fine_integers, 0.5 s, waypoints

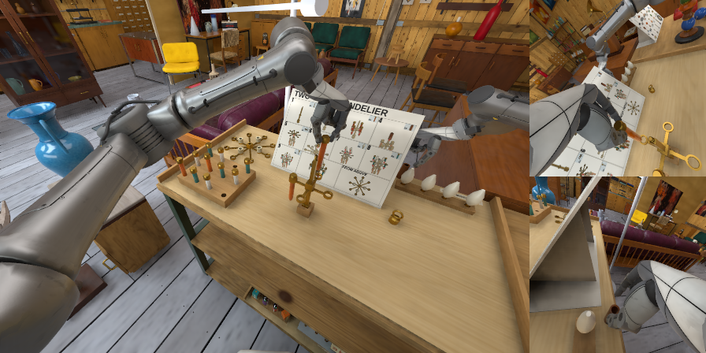R 728 -488 896, -13 23 -96, 87 50 0, 23, tips 14 23 134, 17 78 136, 6 47 80, -11 43 71. L 599 -138 1056, 0 1 -100, -28 96 1, 8, tips 16 -35 134, 17 -68 135, 7 -48 67, -11 -47 60. Base. Camera 140 -1 1335, 74 3 -68, 4 -100 0
72826,-48752,89625,-14585,-25127,-1980,2278,1407,2333,13433,1672,7799,13566,630,4661,7973,-1060,4335,7111,59949,-13755,105571,-4438,31088,133,752,1595,-3465,13401,1712,-6836,13538,683,-4839,6737,-1086,-4691,6007,0,0,0

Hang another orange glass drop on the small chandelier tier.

72828,-48630,89697,-14583,-25127,-1971,2289,1390,2342,13432,1645,7810,13561,620,4681,8004,-1060,4335,7119,59865,-13902,104172,-4033,31162,11,0,1676,-4749,12995,1880,-5511,13136,681,-4842,6731,-1085,-4698,6009,-1,-4,-3
